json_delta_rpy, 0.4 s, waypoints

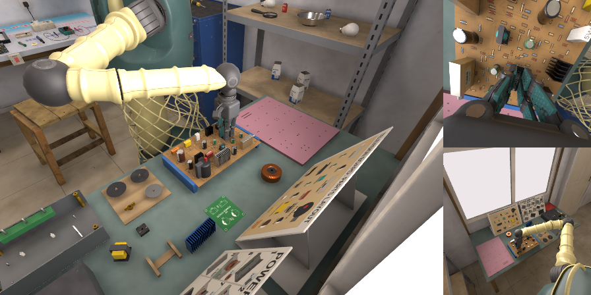R 491 -476 48, 0 0 -100, -84 54 0, 13. Base. Camera 644 -1177 629, -18 71 -68, 97 24 0

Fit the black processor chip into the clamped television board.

{"arm": {"position": {"x": -0.5, "y": 0.3, "z": -9.0}, "rotation": {"roll": 0.2, "pitch": 0.2, "yaw": -0.1}, "grip": 0.08}, "base": {"forward": 0.0, "left": 0.2, "turn_left": 0.0}}
